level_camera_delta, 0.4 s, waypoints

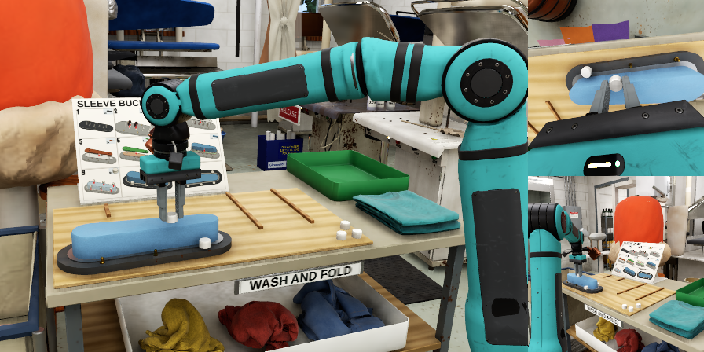R -172 375 966, 0 100 1, -87 1 -50, 23. Base. Camera 490, 1 29 96, 100 -4 0

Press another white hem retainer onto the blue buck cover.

R470512484500506501492 B500500500
